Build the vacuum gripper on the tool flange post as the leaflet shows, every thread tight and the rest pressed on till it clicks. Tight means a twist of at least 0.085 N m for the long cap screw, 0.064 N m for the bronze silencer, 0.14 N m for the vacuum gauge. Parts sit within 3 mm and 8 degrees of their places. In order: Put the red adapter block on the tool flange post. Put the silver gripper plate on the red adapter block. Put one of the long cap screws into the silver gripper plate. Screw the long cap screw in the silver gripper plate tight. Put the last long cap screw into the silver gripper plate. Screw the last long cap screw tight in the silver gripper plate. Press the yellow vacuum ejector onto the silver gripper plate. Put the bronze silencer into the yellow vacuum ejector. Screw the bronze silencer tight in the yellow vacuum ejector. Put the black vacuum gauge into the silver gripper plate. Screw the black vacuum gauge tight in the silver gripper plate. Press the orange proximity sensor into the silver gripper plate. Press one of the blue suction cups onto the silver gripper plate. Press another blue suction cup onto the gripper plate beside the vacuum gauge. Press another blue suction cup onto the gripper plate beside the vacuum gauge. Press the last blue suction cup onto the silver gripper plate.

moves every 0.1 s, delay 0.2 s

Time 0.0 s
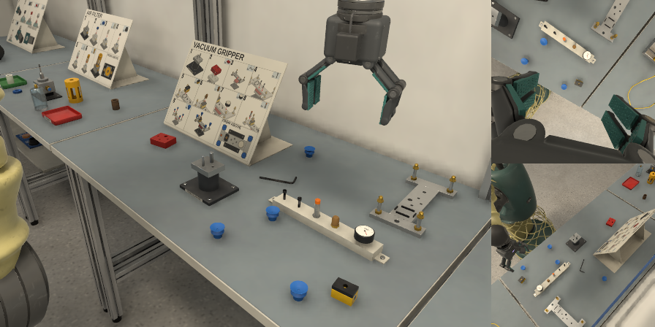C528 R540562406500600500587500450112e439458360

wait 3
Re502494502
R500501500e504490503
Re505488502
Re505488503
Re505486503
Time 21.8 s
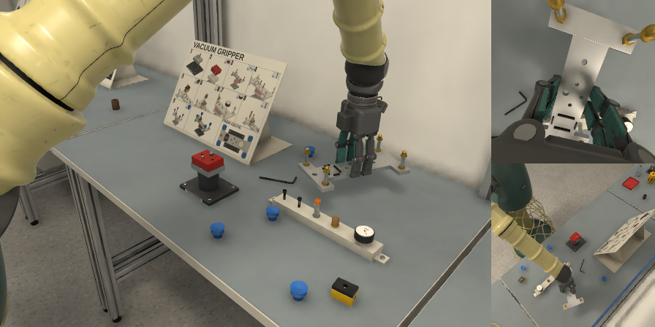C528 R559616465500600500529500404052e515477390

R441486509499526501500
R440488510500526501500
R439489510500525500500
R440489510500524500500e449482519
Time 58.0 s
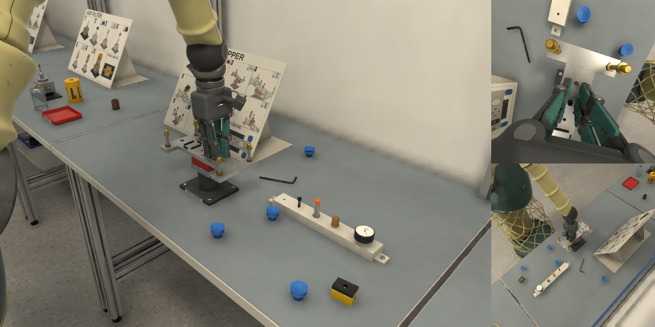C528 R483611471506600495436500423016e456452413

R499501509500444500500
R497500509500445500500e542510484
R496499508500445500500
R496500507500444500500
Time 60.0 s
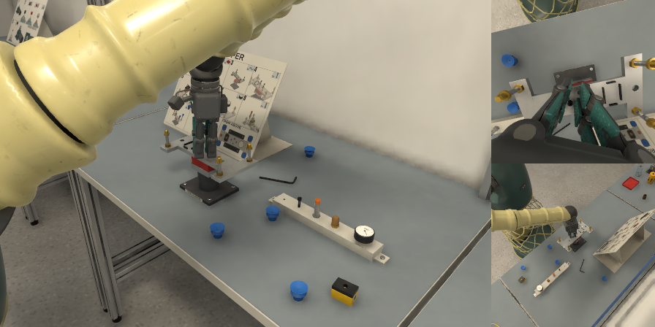C528 R475611472493600498465500594016e531494382

R506500496500450500500e507513497
R507500498500449500500e506512498
R507501498500451500500e505511499
R505501500500463500500e504508499
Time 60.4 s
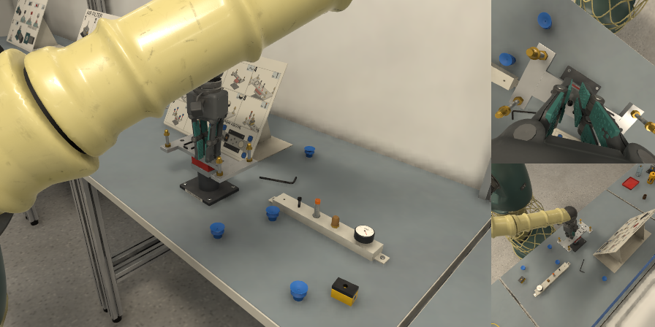C528 R478611469497600494409500542016e535500380

R503500500500476500500e502505500
R501500500500488499500
R500500500
R500500500500500500500
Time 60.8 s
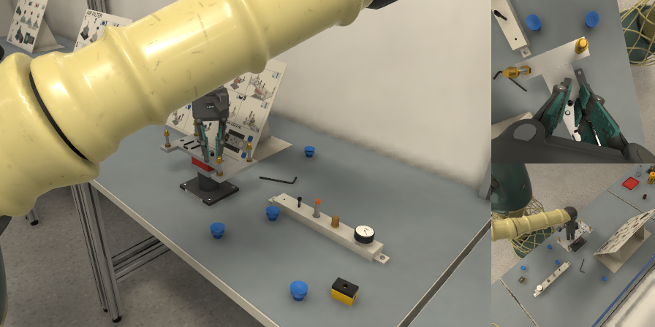C528 R480611469501600493401500485016e537504379

hold
R499500500500500500500
hold
hold
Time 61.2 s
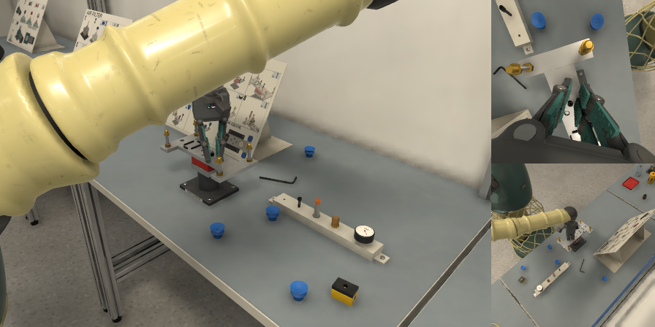C528 R481611469501600493402500482016e537504379

hold
R500499500500500500484
R500499500500502500500
R498500500500509500500
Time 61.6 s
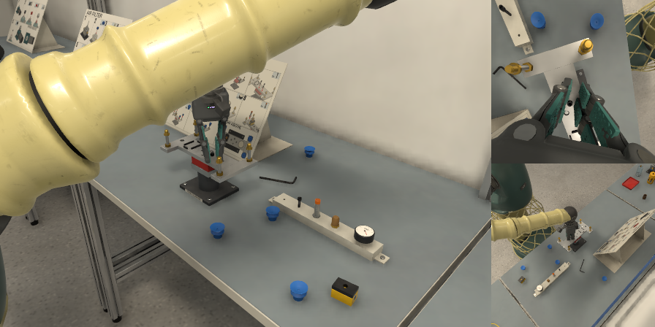C528 R480611469501600493402500482016e536504380

R497500500500517500500
R495500500500532500500e497496502
R493500501500545500500e496494502
R493500503500550500500e494490503
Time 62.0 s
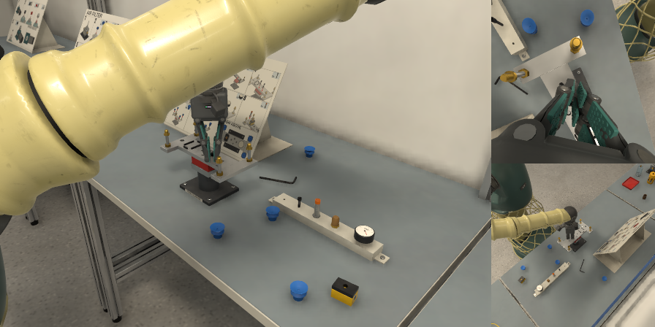C528 R480611469500600493400500502008e536502380

R493500504500551500500e493488504
R494500506500551500500e492487504
R495500507500551500500e491486505
R496500507500551500500e490485504
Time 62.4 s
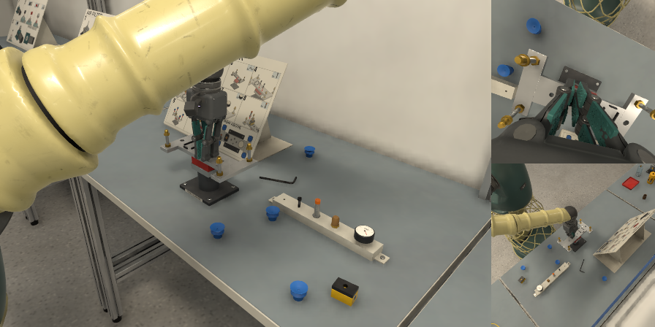C528 R477611470495600495430500571008e533498381

R497500508500551500500e488482505
R499500508500551500500e486481506
R500500508500550500500e485479507
R502500507500551499500e482477508
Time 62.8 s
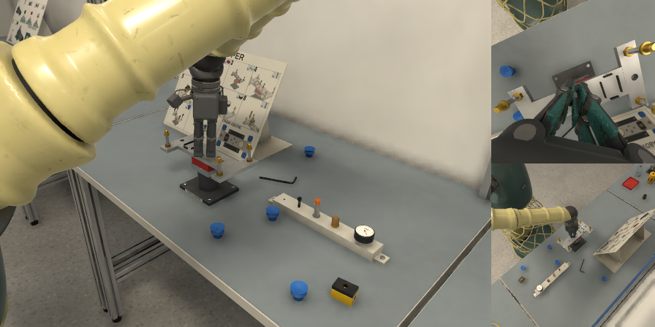C528 R475611473493600500501500600008e529492383

R503500507500552499500e478475509
R505501506500553500500e475474510
R506501505500553500500e471472512
R507501504500553499500e468471514
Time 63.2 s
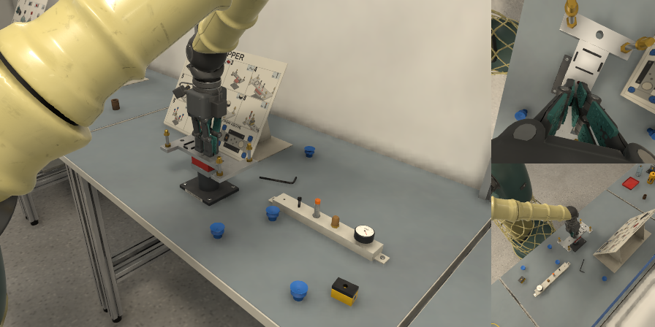C528 R477611476495600505572501569008e521482387

R507501502500554499500e463471516
R508501500500555499500e459471517
R508501498499556499500e455472519
R507501497499556499500e452475521
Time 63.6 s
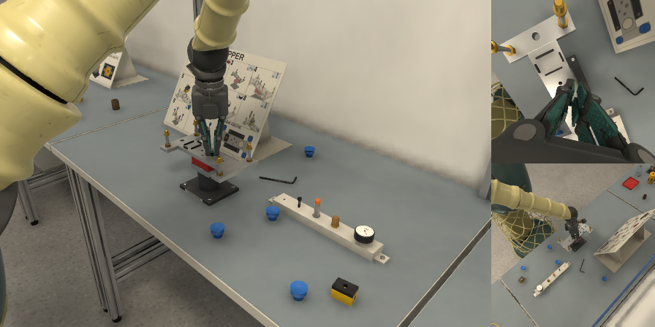C528 R480611478500600507600501493008e508470392

R506501495499556499500e451478521
R504501494499556499500e450481521
R503501492499555499500e451484520
R501501492499555499500e454488519
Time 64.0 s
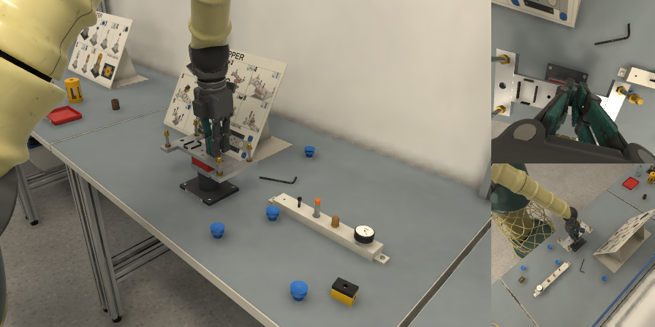C528 R483611476504600505559501419008e489459400

R500501491499556499500e456491519
R498501492499556499500e458494519
R496501492499556499500e460497518
R495501493499555499500e461499517
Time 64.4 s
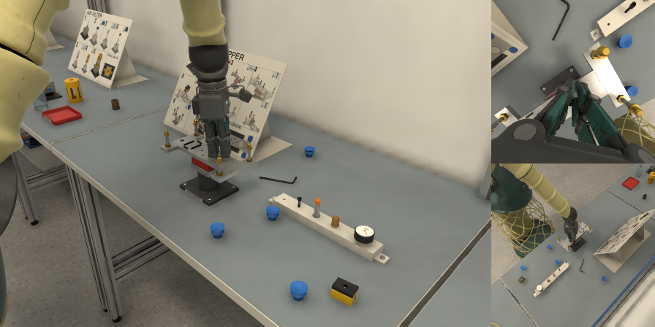C528 R484611472506600499477501403008e470454407

R493501494499553500500e464501516
R493501496499550500500e467502514
R494501498499538500500e475503511
R495501499499524500500e484503508
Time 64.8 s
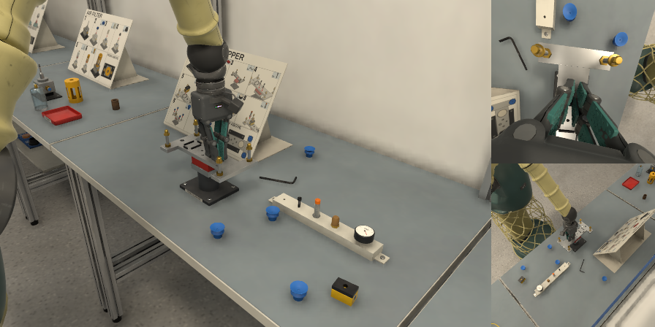C528 R482611469503600495412500452008e454452413

R497501500499511500500e492502505
hold
hold
R499501500500499500514
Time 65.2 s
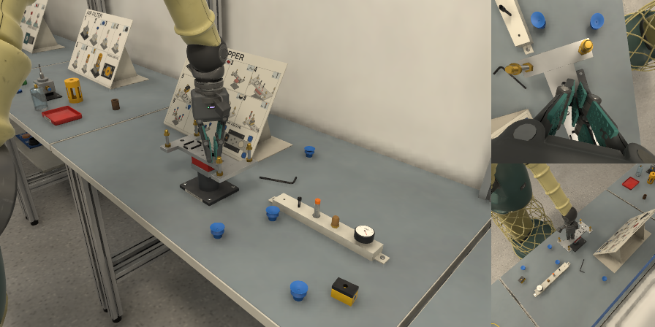C528 R480611469501600493402500482008e446453416

R499501501500498500508
R500501501499491500500
R502500501499481500500
R504498502500467500500
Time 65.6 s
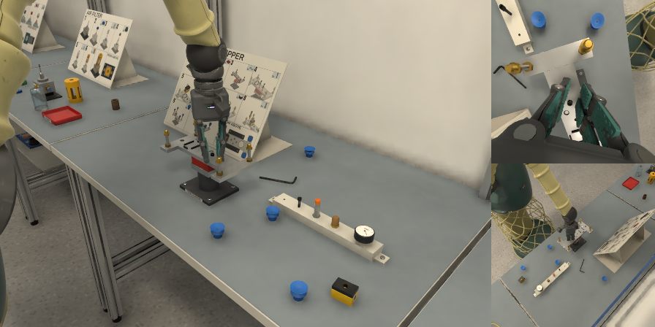C528 R480612469502600493402500480018e446453417

R505498504500454500500e530498487
R505499505500447500500e536500485
R505500506500445501500
R504500507500445500500
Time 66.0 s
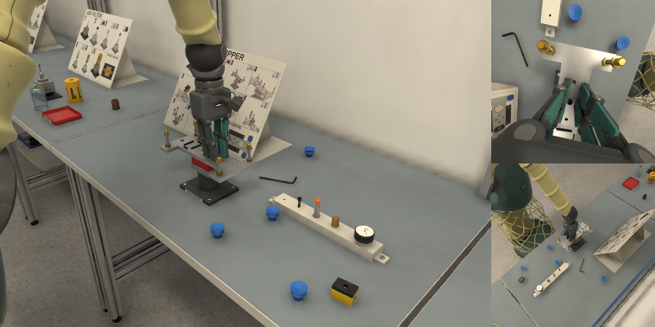C528 R482611471505600495428500430016e454452413

R502499508500444500500
R499500508500444500500e542507484
R498500508500445500500e545511483
R497500508500445500500
